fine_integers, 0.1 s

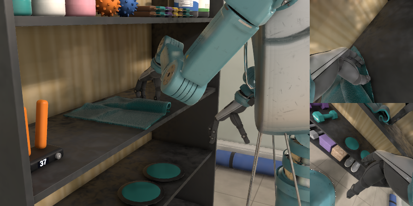R 252 -88 608, -17 0 -99, 99 0 -17, 96, tips 15 -12 123, 21 106 124, 4 106 125. L 547 -72 714, 0 0 -100, -98 21 0, 40, tips 15 -19 124, 21 -74 125, 4 -74 125. Camera -1 922 1001, 45 -86 -25, -88 -47 0
25173,-8827,60842,-21340,-21329,1795,9600,1501,-1199,12308,2123,10561,12426,403,10631,12533,54682,-7216,71370,19698,-24462,2,4044,1517,-1876,12450,2091,-7398,12500,392,-7442,12527

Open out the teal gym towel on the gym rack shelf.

25177,-8823,60831,-21338,-21326,1798,9600,1500,-1198,12309,2123,10560,12426,402,10630,12534,54799,-9193,71370,20849,-23489,3,3990,1517,-1976,12450,2092,-7408,12500,444,-7471,12590
